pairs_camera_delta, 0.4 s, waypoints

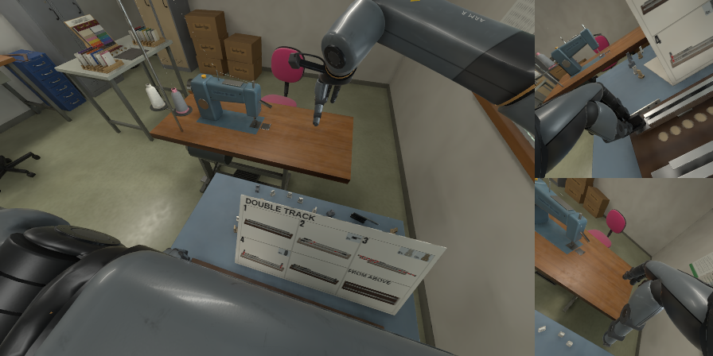R 149 -200 514, 0 59 81, 29 -78 56, 96, tips 17 -13 122, 29 106 123, 6 107 125, -18 107 121. L -282 304 616, 17 53 83, -28 83 -48, 0, tips 18 -37 123, 24 -53 125, 6 -54 124, -14 -43 56. Base. Camera 738, 0 -59 -81

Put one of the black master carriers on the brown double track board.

R: position x=-1 y=+0 z=+0 thumb thumb_x=+0 thumb_y=+0 thumb_z=+0 | L: position x=+3 y=+3 z=+2 rotation rx=-0.5 ry=+0.8 rz=+2.1 grip=-1 thumb thumb_x=+2 thumb_y=-17 thumb_z=-6 index index_x=-1 index_y=+11 index_z=-4 middle middle_x=+0 middle_y=+6 middle_z=-4 ring ring_x=+0 ring_y=+0 ring_z=+0 | base forward=+0 left=+0 turn_left=+0.0
